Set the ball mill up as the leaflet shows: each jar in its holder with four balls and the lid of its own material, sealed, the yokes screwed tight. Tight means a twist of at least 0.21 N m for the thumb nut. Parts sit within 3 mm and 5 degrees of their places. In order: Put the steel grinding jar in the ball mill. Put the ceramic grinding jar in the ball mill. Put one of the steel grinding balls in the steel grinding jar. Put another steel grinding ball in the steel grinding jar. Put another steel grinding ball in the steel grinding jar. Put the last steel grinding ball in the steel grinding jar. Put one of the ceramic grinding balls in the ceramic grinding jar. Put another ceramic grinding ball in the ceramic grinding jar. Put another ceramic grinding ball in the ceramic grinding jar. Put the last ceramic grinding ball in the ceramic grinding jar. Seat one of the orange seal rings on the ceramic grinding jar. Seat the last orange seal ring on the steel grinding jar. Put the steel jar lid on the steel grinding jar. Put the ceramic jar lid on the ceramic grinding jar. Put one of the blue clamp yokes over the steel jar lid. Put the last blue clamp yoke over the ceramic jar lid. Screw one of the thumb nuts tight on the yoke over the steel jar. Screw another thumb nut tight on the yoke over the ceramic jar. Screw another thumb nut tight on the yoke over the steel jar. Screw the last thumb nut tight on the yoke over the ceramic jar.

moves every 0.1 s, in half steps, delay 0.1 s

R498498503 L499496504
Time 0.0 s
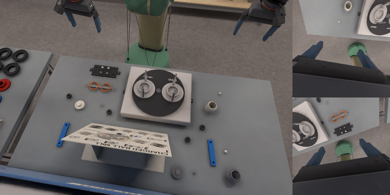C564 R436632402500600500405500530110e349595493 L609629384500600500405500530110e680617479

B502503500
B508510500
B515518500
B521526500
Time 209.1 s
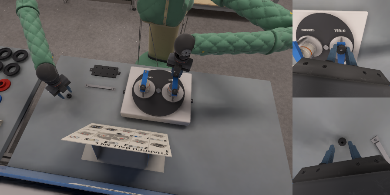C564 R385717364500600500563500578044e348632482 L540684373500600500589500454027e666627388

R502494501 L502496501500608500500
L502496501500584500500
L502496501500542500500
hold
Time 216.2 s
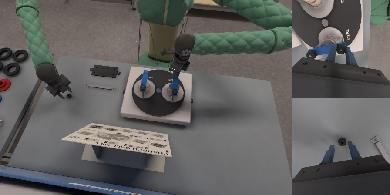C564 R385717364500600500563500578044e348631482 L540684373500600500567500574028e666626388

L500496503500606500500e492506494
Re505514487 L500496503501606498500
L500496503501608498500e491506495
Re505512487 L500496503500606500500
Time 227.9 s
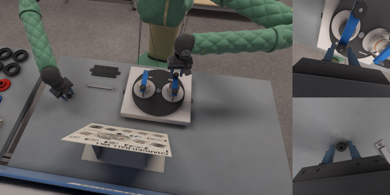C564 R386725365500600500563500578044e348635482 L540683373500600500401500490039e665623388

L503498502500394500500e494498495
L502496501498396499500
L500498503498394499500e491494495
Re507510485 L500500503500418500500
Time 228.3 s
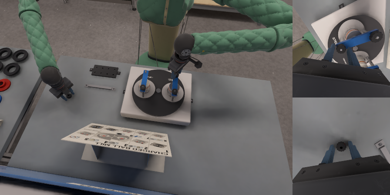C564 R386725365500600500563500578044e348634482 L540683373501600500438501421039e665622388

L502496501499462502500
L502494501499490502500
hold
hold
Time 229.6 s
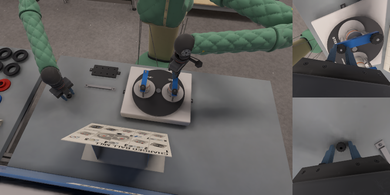C564 R386725365500600500563500578044e348635482 L540684373500600500428500431027e665622388

L502496501500604500500e492508494
L502496501500604500500
L502496501500602500500e492506494
L502496501500602500500
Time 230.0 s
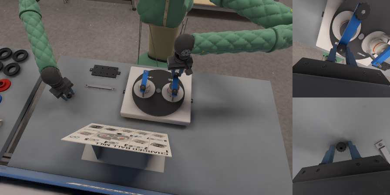C564 R386725365500600500563500578044e348635482 L540684373500600500400500503027e665624388

L502496501500606500500e492506494
L502496501500602500500
L502496501500604500500
L502496501500604500500e492506494
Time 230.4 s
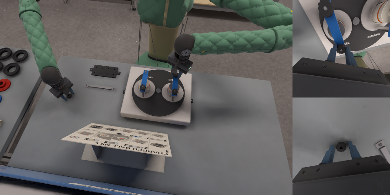C564 R386725365500600500563500578044e348635482 L540684373500600500430500572027e666625388

L502496501500604500500
L502496501500602500500
L502496501500604500500e492508494
L502496501500606500500
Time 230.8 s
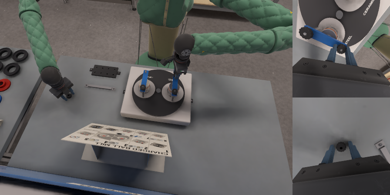C564 R386725365500600500563500578044e348635482 L540684373500600500501500600027e666626388

L502496501500604500500e492506494
L502496501500602500500
L502496501500604500500
L502496501500586500500e492504494
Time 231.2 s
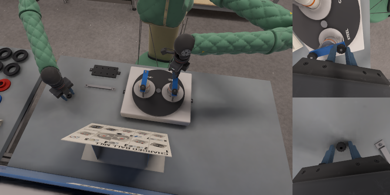C564 R386725365500600500563500578044e348634482 L540684373500600500571500570027e666627388

L502496501500556500500
L502496501500534500500
L502496501500526500500
L502496501500526500500
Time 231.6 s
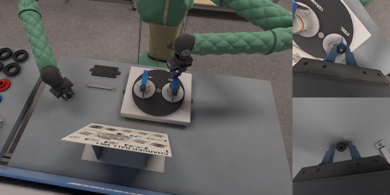C564 R386725365500600500563500578044e348634482 L540684373500600500595500530027e666628388

L502496501500526500500
L502496501500526500500
L502496501500526500500
L502496501500526500500
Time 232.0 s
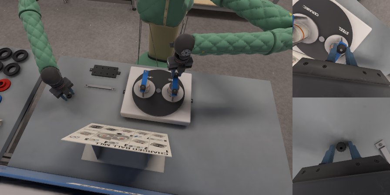C564 R386725365500600500563500578044e348634482 L540684373500600500599500511027e666628388

L502496501500526500500
L502496501500526500500
L502496501500526500500e491498495
L502496501500526500500
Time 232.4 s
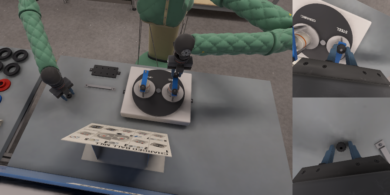C564 R386725365500600500563500578044e348634482 L540684373500600500600500491027e666629388

L502496501500526500500
L502496501500522500500
L502496501500516500500
L502496501500512500500
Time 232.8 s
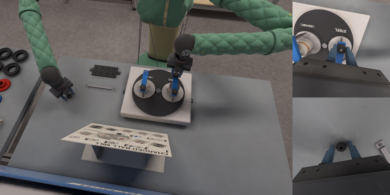C564 R386725365500600500563500578044e348634482 L540684373500600500596500474027e666629388

L502496501500510500500
L502496501500510500500
L502498501500498500500
hold
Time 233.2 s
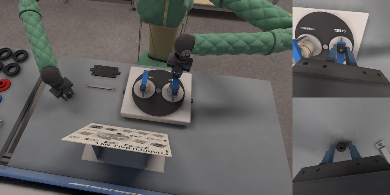C564 R386725365500600500563500578044e348634482 L540684373500600500594500467027e666629388

hold
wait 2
R502496501500500500460 L502498501500498500523
R502496501500500500460
R502496501500500500460
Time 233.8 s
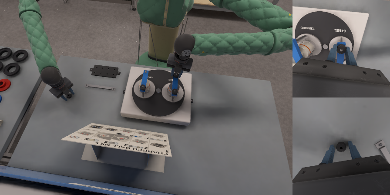C564 R386725365500600500563500578044e348634482 L540684373500600500595500469027e666629388

R502496501500500500469
hold
hold
R505490504500498500500 L503490502
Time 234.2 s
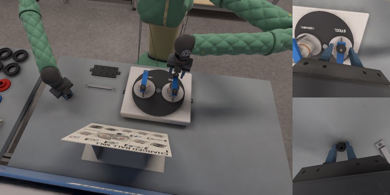C564 R386725365500600500563500578028e348634482 L540684373500600500595500469050e666629388

R516470505500492500500 L512468501
R536452506499484502500 L528450499
R567444509499472502500 L562450492
R590448515500464500500 L592458486e568496553
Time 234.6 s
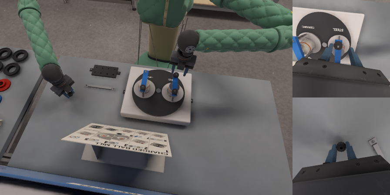C564 R391719366500600499556501583028e348633482 L544677372500600500595500469050e668627390

R600452515501462498500 L608468485e576500565
R598454511501462498500 L605472486e571504565
R600458512500462500500e523484454 L604474484e565510566
R597458512500462500500e524480453 L602472483e561510565
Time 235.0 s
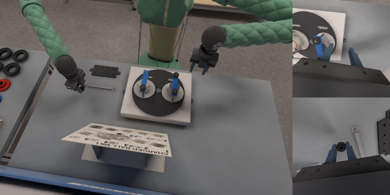C564 R412709369500600499530500596028e350629478 L567670369499600500595501469050e685627404

R596456514500462500500e525482451 L604472484
R597458515501462498500e528484451 L604472487
R597458515501462498500 L604470487498500499500
R597456515500462500500 L602472486
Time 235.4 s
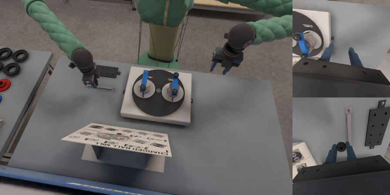C564 R434701371500600500501500600028e354623470 L589665365499600500595501469050e699629421

R597452512500462500500 L596474484
R593460514501462498500e539480444 L584486487
R595458516501462498500 L559502493
R596456514500462500500 L531512499
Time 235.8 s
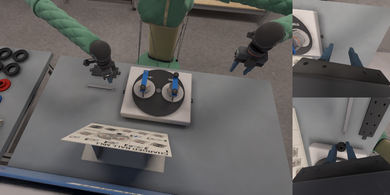C564 R455691374500600500472500596028e361619460 L610661362499600500595501469050e708632435

R594458513500462500500 L510508500
R593458514500462500500 L500500500
R595456516500462500500e556478442
R597456515500462497500e558476442
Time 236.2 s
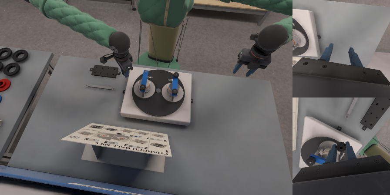C564 R476682377499600500446500584028e371614449 L612664361500600500595500469050e710633438

R599456516500462497500
R590464515500466500500
R573486511500474500500
R549504508500482500500
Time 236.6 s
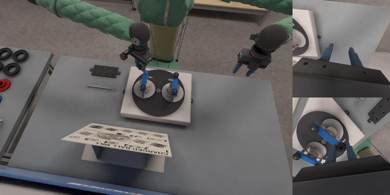C564 R496675379500600500426500567028e383608438 L612664362500600500595500469050e710633439

R521512506
R505510504
R498504503
L499496504
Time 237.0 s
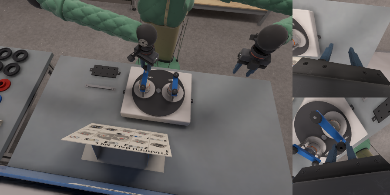C564 R501677380500600500422500563028e387610433 L612664361500600500595500469050e710633438

hold
hold
hold
hold
R495498503 L495494503
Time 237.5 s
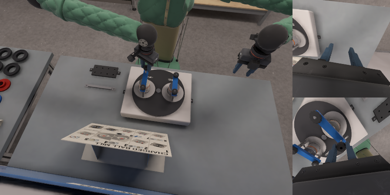C564 R501677380500600500422500563028e387610433 L612664362500600500595500469050e710633438

hold
R496498505
hold
hold
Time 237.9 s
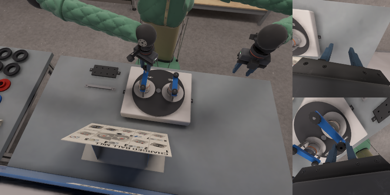C564 R500678380500600500422500563028e386610434 L612663362500600500595500469050e710633438

hold
R500500500
R502504497
R501508498
R499510502
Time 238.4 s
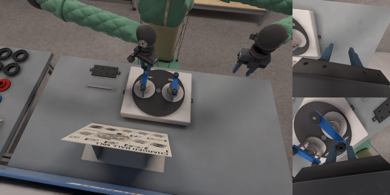C564 R501679380500600500422500563028e387610433 L612663362500600500595500469050e710633438

R498514503
R499514502e505510494 L498496503
R499514502e505508494
R499510502
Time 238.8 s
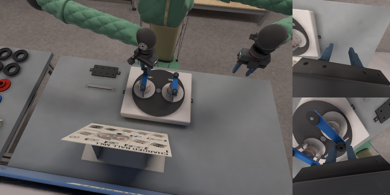C564 R501682379500600500422500563028e387612433 L612663362500600500595500469050e709633438

R499504504
hold
hold
R500500503501544498500
R500500503501590498500e508494496
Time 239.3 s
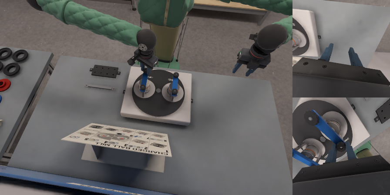C564 R501683380500600500422500563028e387612433 L612663362500600500595500469050e709633438

R499500502500608500500
R499500502500608500500
R499500502500608500500e509486495
R499500502500612500500
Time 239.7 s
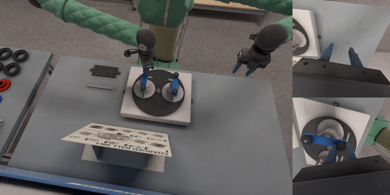C564 R501683380500600500484500599028e388609433 L612663362500600500595500469050e709634438

R500500503500608500500
R500500503500606500500e512482494
R500500503500610500500
R500500503500608500500
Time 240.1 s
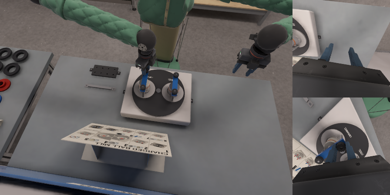C564 R501683379500600500562500578028e389604434 L612663362500600500595500469050e709633438

R500500503500610500500e512482497
R500500503500608500500
R500500503500610500500e515478497
R500498503500608500500
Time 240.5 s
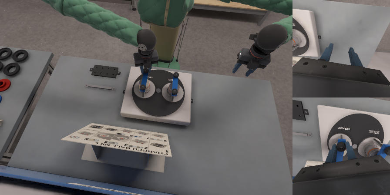C564 R501683379500600500600500508028e390599434 L612663362500600500595500469050e709633438

R500498503500606500500
R500498503500610500500e515478497
R500498503500606500500
R500498503500608500500e520474498
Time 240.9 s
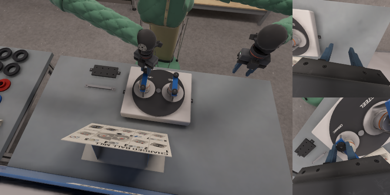C564 R501683379500600500574500432028e392593435 L612663362500600500595500469050e709633438

R500498503501610498500
R500498503500600500500
R499498502500562500500
hold
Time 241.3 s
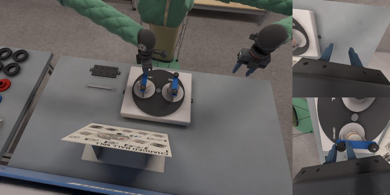C564 R501683380500600500504500400028e395586436 L612663362500600500595500469050e709634438

R499498502498504499500
hold
hold
R499498502500500500511
